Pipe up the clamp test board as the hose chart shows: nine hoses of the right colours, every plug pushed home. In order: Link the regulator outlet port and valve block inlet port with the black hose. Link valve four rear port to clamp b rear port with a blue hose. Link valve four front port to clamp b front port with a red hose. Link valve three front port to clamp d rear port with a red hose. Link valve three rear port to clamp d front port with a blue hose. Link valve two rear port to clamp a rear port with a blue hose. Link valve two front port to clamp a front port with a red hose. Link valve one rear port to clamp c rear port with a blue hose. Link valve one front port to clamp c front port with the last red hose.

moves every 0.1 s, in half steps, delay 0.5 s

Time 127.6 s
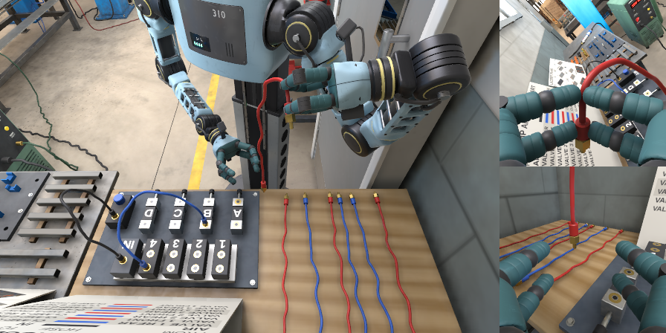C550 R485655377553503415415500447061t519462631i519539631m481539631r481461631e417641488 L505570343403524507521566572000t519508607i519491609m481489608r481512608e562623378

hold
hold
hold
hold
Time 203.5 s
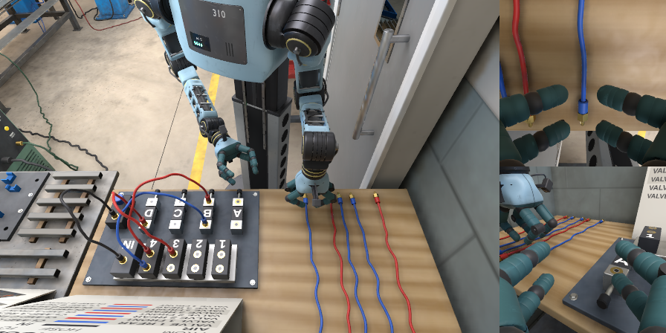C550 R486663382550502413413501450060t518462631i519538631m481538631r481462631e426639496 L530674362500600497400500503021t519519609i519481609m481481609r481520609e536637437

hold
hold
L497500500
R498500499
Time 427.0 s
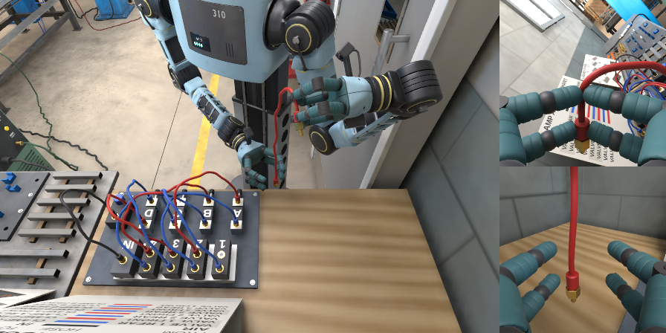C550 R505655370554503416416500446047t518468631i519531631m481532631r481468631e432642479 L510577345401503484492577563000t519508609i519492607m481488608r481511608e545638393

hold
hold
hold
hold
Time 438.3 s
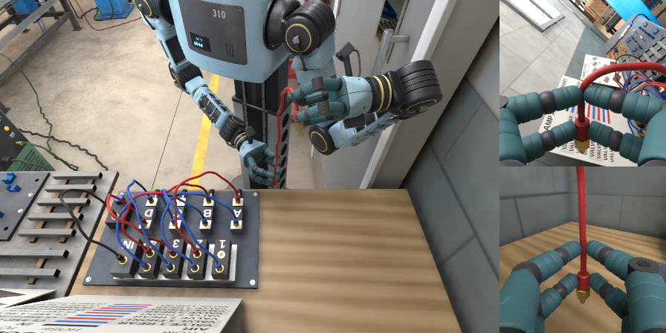C550 R506655371554503416416500446002t518492632i519510632m481512631r481488631e433642480 L510577345401503484492577563000t519508609i519492607m481488608r481511608e545638393

R450506519497510500500 L500600461527538492500e571468506
R427506520497514500500 L493616458533532491500e571464504
R404506518497518500500 L483626458539522490500e547474499
R386504515497520500500 L471632462544510490500e520488502
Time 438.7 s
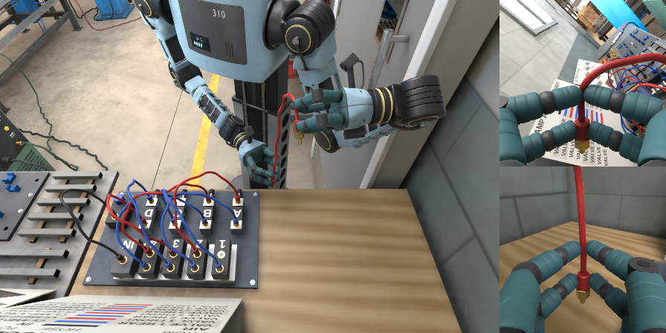C550 R505655372554504416416499446002t518492632i519510632m481512631r481489631e432642480 L510581343400503494498575566000t519508609i519492607m481488608r481511608e548637394

R370504514496522502500 L458630466547496489500
R361502510494524501500 L448626470547486489500
R356502503496524499500 L438620473546476491500
R357502497496524499500 L430612478543470494500
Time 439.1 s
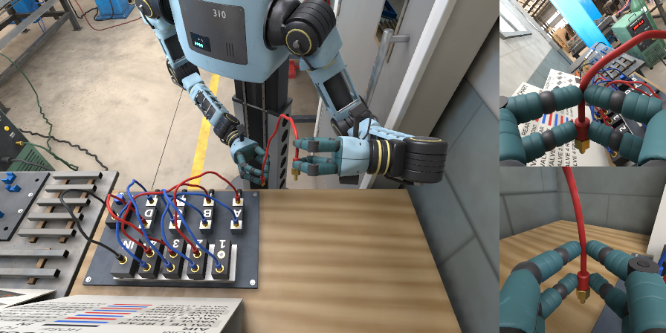C550 R496656375548503412412498452002t518492632i519510632m481512631r481489631e429642485 L510599337402505517516563576000t519508609i519492607m481488608r481511608e559632395

R363502494496522499500 L422606482541464497500
R374502487496520499500 L417598483539462500500
R388502482496518499500 L411588484533464501500
R409502477497516500500 L410576485528468502500
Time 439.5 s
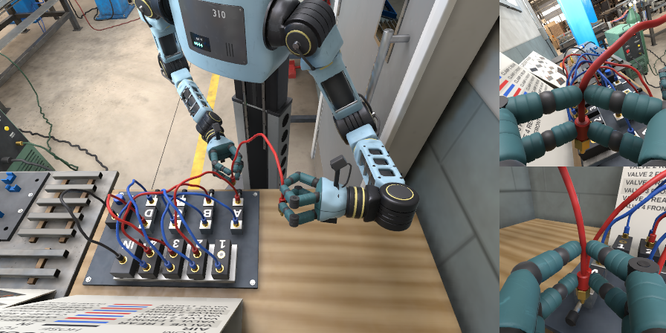C550 R474657376537502407407497463002t518492632i519510632m481512631r481489631e419640493 L503621331402505517518539590000t519508609i519492607m481488608r481511608e560632396

R430504475497512500500 L413566488520472502500
R452504474498508499500 L420554488513478502500
R470504474498506499500 L429542489509484501500
R482504477 L438530491
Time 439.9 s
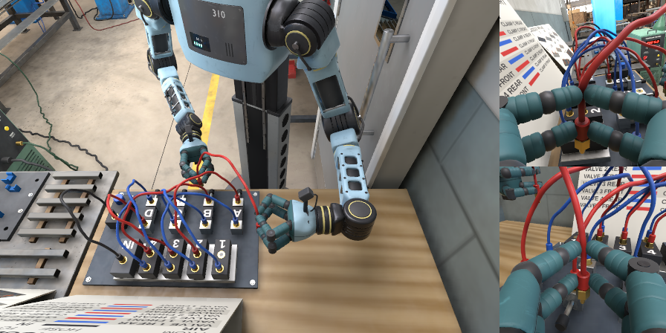C550 R451658375526500403403497474002t518492632i519510632m481512631r481489631e409637496 L490639326400503500500515599000t519508609i519492607m481488608r481511608e553636402

R492502480 L450522491503494500500
R499502487 L465512495
L480506498
hold
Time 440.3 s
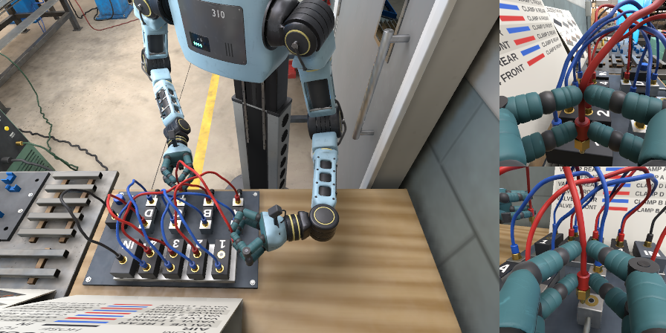C550 R440658371520499402402497480002t518492632i519510632m481512631r481489631e404636493 L477650324401502487487504599000t519508609i519492607m481488608r481511608e544640406

hold
hold
hold
hold
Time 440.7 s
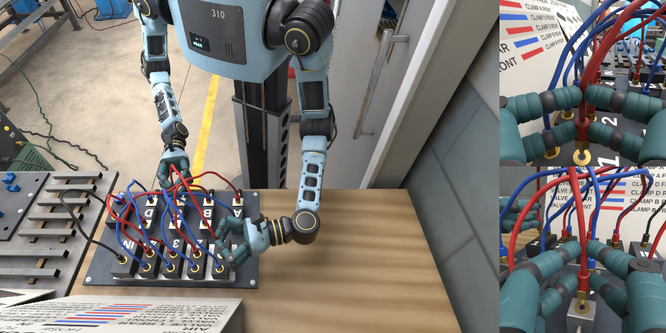C550 R438659367518499402402497482002t518492632i519510632m481512631r481489631e404637490 L467655322402502483483501599000t519508609i519492607m481488608r481511608e538642406

L502498501
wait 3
R500502500
R500506500
R500508500
R502508501
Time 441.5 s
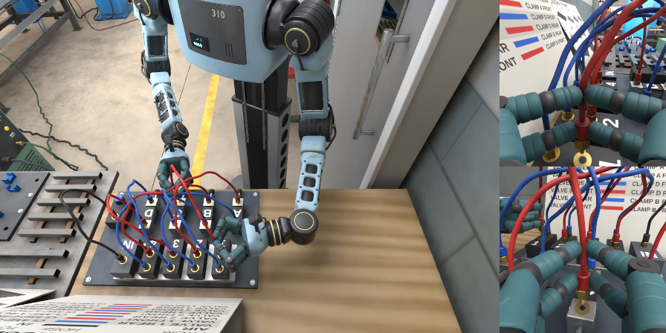C550 R438659367518499402402497482002t518492632i519510632m481512631r481489631e404637490 L467655322402503482482501598000t519508609i519492607m481488608r481511608e538642405

R500508503
R500508503
R500508503
R500508503
hold
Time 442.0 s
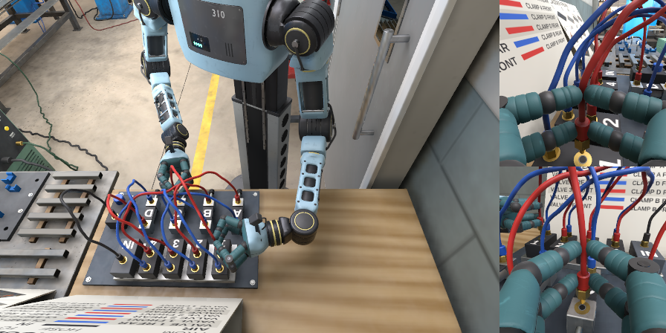C550 R438660366518499402402497482002t518492632i519510632m481512631r481489631e404637489 L467655322402503482482501598000t519508609i519492607m481488608r481511608e538642405

hold
hold
L503502502t500493494i500510493m500510493r500490493
L506504502502500501500t500494495i500508495m500508495r500492495
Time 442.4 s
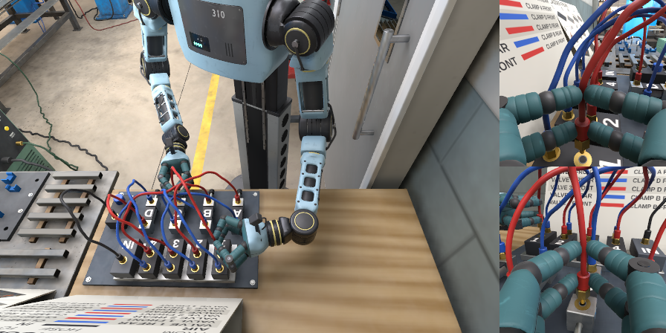C550 R438661366518499402402497482002t518492632i519510632m481512631r481489631e404637489 L467655322402503482482501598000t519508609i519492607m481488608r481511608e538642405

L506506502t500495496i500506496m500506496r500493496
L503506502t500495497i500505497m500505497r500494497
L500506503t500496497i500504498r500495497
L500506503m500504497r500496497
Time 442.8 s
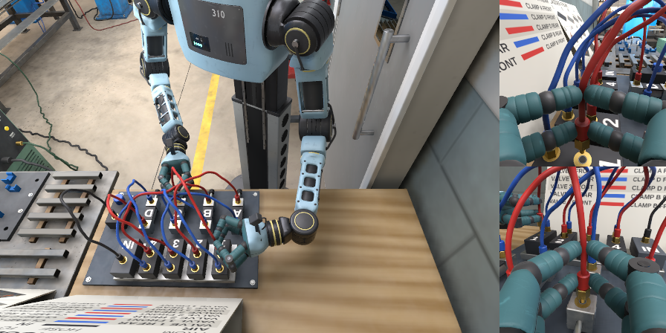C550 R438662366518498402402497482002t518492632i519510632m481512631r481489631e403637488 L467655322402503482482501598000t519508609i519492607m481488608r481511608e538642405

L500506503t500497498i500503499m500504498r500496498
L500506503
L500508503m500503498
L502508501r500496498
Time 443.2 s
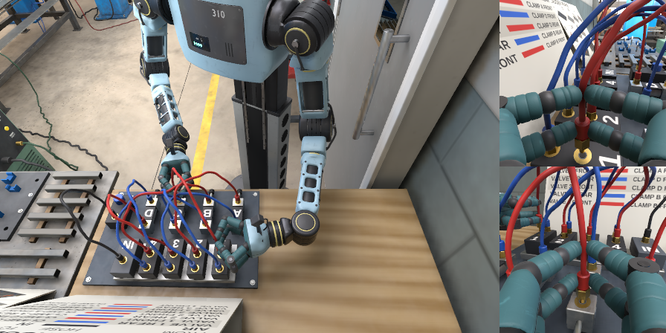C550 R438662366518499402402497482002t518492632i519510632m481512631r481489631e403637488 L468656322402502482482500598001t519508609i519491608m481488608r481512608e538642405

hold
hold
L499500502r500497498
R500500500
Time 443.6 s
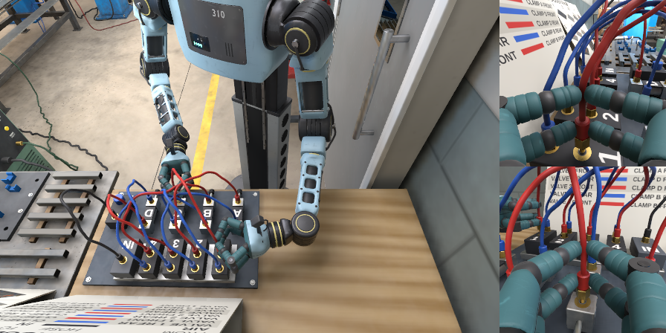C550 R438662366518499402402497482002t518492632i519510632m481512631r481489631e403637488 L468657322402502482482500598001t519509610i519491608m481487609r481512609e537642405

hold
hold
hold
R500502503t500524486i500467479m500470482r500529482 L500502503t500494495i500507495m500508495r500492494
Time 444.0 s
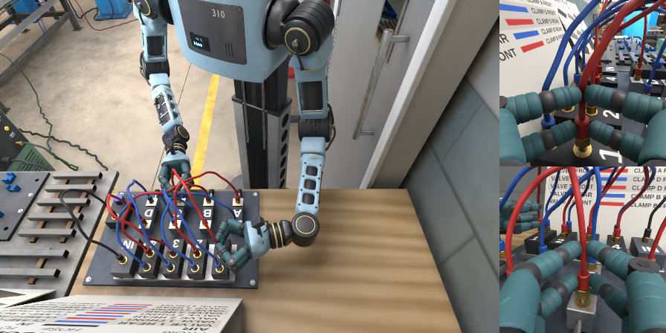C550 R438662366518499402402497482002t518492632i519510632m481512631r481489631e403637488 L468658322402502482482500598001t519509610i519491608m481487609r481512609e537642405

R500506503t500530480i500458468m500461472r500538472 L502506501t500490491i500513489m500514489r500485488
R500508503t500531479i500458467m500460471r500539471 L502510501t500486487i500518483m500519483r500481482
R500512503 L502512501i500518484
R499516502 L499516502r500482483
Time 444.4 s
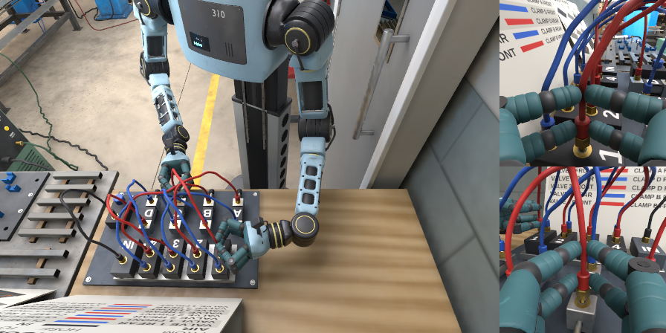C550 R438662366518499402402497482002t518492632i519510632m481512631r481489631e403637488 L468658322402502482482500598001t519509610i519491608m481487609r481512609e537642405

R500520500502500501500 L497520500t500487488
R500522500 L497522500
R500524500 L498524499
R498524499 L498524499
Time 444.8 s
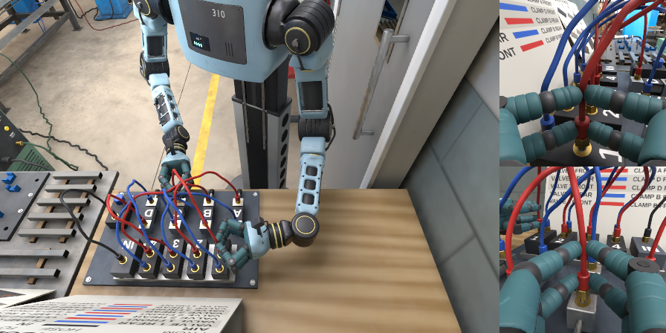C550 R438662366518498402402497482002t518492632i519510632m481512631r481489630e403637488 L468659322402502482482500598000t519508609i519492607m481489608r481511608e537642405

hold
R500516500
hold
R500510500 L498510499
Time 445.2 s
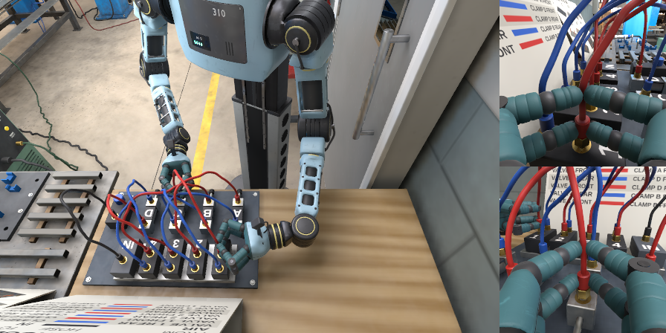C550 R438663367518498402402496482002t518492632i519510632m481512631r481489630e403637487 L468660322402502482482501598000t519508609i519492607m481489608r481510608e536642404

R500504500 L498504499
R499500502 L498500499
R499498502 L498498499
hold
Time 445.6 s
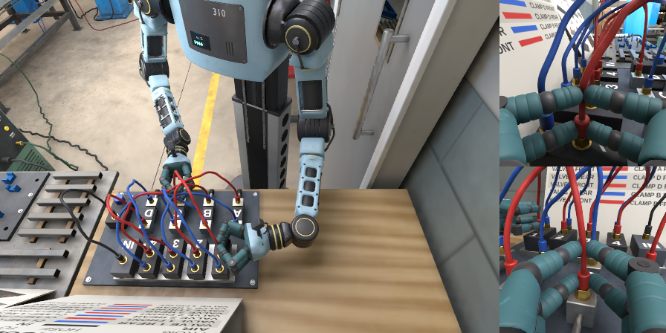C550 R438665367518497402402496482002t518492632i519510632m481512631r481490630e403638486 L468661322402502482482501598000t519508609i519492607m481489608r481510608e536642404

hold
hold
Rt500526483i500462472m500465475r500534476 Lt500489490i500515487m500516486r500484486
Rt500505494i500485490m500486491r500512492 Lt500498495i500505495m500507494r500493493
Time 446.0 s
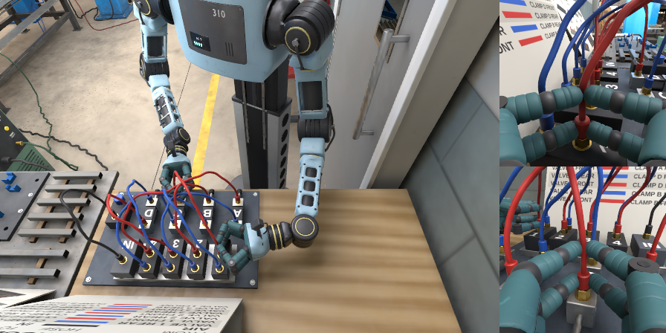C550 R438664366518498402402496482002t518492632i519510632m481512631r481489630e403638487 L468661322402503482482500598000t519508609i519492607m481489608r481510608e536642404

Rt500479499i500516499m500515500r500484500 Lt500509499i500492501m500495500r500506500
Rt500471500i500529500m500526501r500473501 Lt500512500i500487502m500490501r500510501
Rt500468501i500533500m500529501r500470501 Lt500512502i500485504m500489502r500510502
Rt500484500i500521500m500518500r500481500 Lt500506501i500491502
Rt500496499i500508499m500507499r500493499 Li500497501m500497501r500503501
Ri500501500r500499500
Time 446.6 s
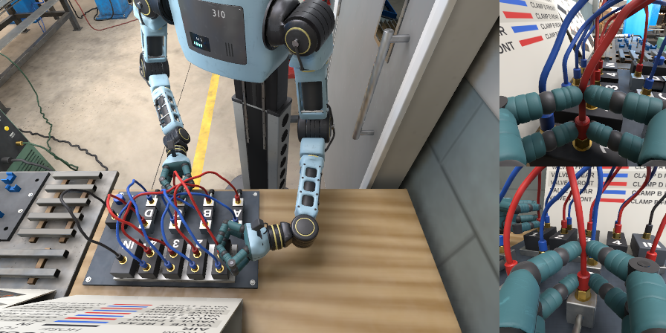C550 R438664366518499402402496482002t518491631i519510632m481512631r481489630e403638487 L468661322402502482482500598001t519509609i519492607m481489608r481511608e536642405

Ri500499500r500501500
Lm500501500
hold
hold
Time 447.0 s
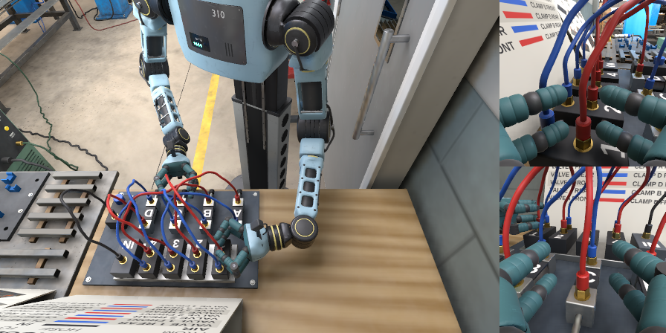C550 R438664366518499402402496482057t518462631i519535631m481535632r481465631e403637488 L467661322402502482482500598024t519521609i519480609m481480609r481520609e536642404

R500490503 L512496504
R501474506 L530492506
R497458518 L554488504
R495448535 L576486500
R489446564 L591482489
R486454593 L599476477
